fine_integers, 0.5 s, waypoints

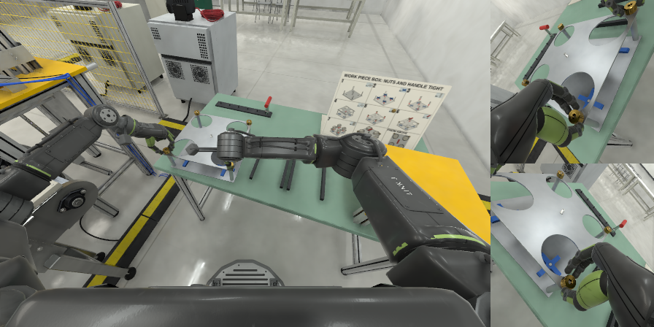R 478 60 111, -1 2 -100, 100 4 -1, 23, tips 15 27 124, 25 64 125, 5 66 125, -9 40 61, -21 39 55. L 551 324 109, 1 0 -100, -64 77 0, 22, tips 17 -29 124, 24 -66 125, 6 -66 125, -9 -40 60, -21 -39 55. Base. Head 0 52. Camera 100 4 593, 62 0 -79, 0 -100 0
47760,6049,11095,-21686,-22489,-123,2256,1502,2742,12394,2454,6443,12458,544,6555,12495,-949,4031,6143,-2124,3931,5547,55127,32393,10881,-10622,29496,5,2187,1675,-2893,12355,2380,-6574,12493,564,-6585,12469,-943,-3954,6033,-2139,-3944,5458,0,0,0,-8,9022

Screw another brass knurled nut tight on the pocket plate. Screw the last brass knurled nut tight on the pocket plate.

47708,5806,10932,-8703,-30050,-27,2641,1521,2566,12420,2386,6712,12463,545,6778,12509,-949,4032,6345,-2116,3931,5747,55072,32121,10940,-21319,22956,-42,2541,1566,-2662,12344,2358,-6710,12497,563,-6743,12480,-943,-4055,6435,-2139,-3945,5759,14,-13,0,-8,9020
